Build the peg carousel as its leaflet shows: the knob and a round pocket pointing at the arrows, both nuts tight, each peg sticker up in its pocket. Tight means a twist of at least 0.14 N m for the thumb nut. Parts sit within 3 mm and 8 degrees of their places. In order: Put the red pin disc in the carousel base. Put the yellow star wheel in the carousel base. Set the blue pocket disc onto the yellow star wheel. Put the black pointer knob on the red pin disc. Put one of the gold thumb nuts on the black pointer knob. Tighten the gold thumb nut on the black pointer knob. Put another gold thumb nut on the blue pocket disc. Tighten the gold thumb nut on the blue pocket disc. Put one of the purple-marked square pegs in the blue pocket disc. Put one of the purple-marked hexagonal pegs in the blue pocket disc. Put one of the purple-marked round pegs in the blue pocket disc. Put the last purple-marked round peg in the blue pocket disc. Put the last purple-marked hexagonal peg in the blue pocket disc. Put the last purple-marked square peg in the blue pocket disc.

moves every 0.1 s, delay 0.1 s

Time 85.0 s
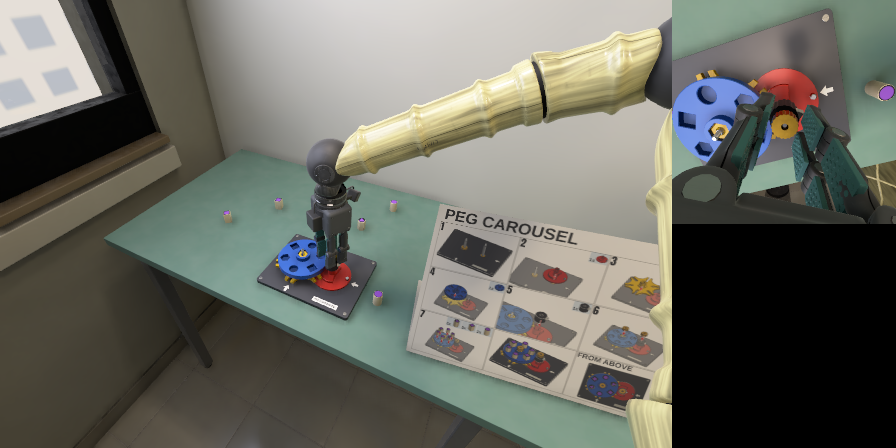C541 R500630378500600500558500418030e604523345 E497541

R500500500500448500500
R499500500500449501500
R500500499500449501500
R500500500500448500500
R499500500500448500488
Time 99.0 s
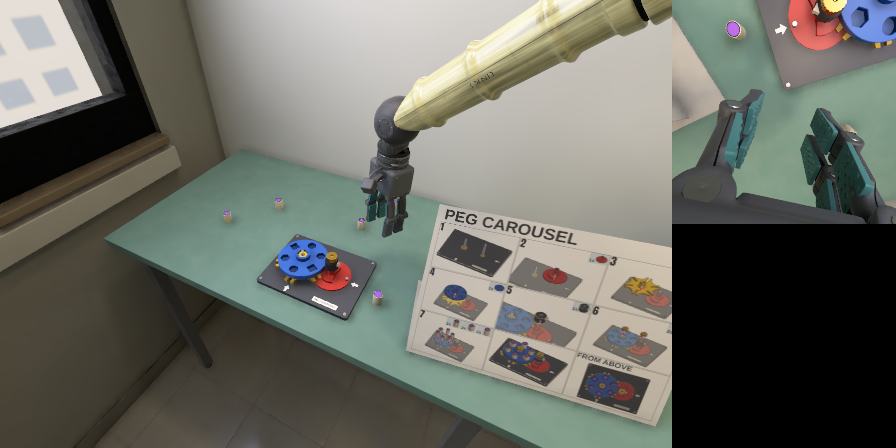C541 R537615391499600500446500584050e603488318 E497541

R563500502500484500500
R563501499500483500500
R563503497500483499500
R562505496500483499500
R562505496500483499500
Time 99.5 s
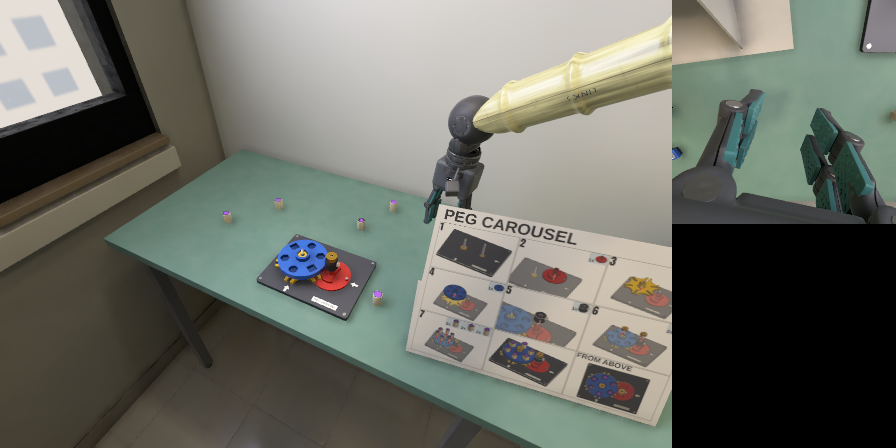C541 R568616391499600500425500566050e627496309 E497541

R562505496500483499500
R563507495500483499500
R563508495500483500500
R562509495500483500500
R562511495500484499500
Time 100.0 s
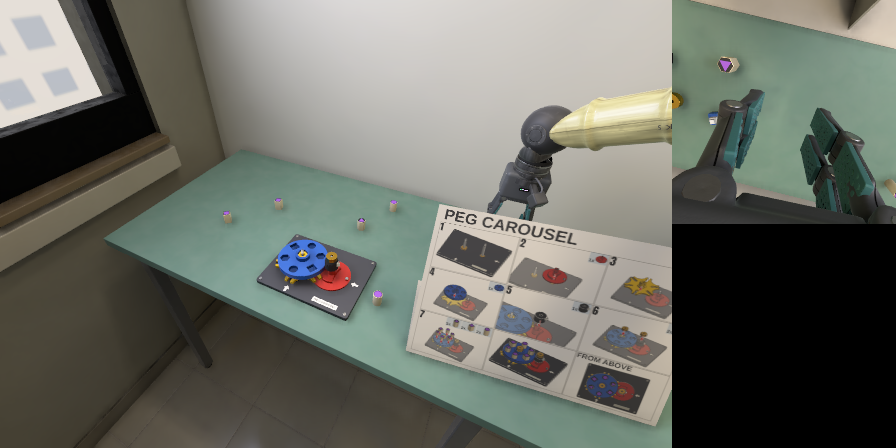C541 R603620388499600500408499538050e652510293 E497541

R562513495500485499500
R559515495500487499500
R557518494500488499500
R549518495500490499500
R540516496500492499500
